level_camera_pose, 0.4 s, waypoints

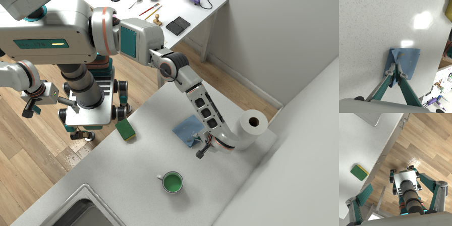R -442 863 395, 0 100 0, -100 0 -4, 144. L 143 1054 353, -28 89 36, -53 -45 71, 3. Camera 1085, 1 91 41, 100 -1 0
R389716349500600500400500496144 L536763338472589536447455571003

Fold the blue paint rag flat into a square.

L536762338474590534446457572016
